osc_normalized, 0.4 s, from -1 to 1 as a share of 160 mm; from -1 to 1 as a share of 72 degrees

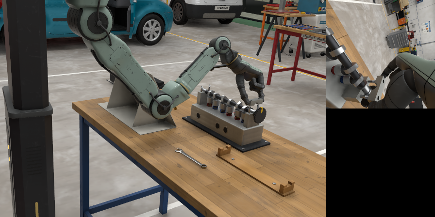R 753 -12 1060, 8 -54 -84, 99 17 -1, 43, tips 19 14 149, 19 99 150, 8 54 76, -13 51 67. Base. Camera -233 -1195 1549, 41 84 -35, 91 -42 7

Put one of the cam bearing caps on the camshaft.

[0.002, 0.000, -0.047, 0.000, -0.003, 0.003, 0.51, 0.000, 0.000, 0.000, 0.000, 0.000, 0.000, 0.000, 0.000, 0.000, 0.000, 0.000, 0.000, 0.000, 0.000, 0.000]
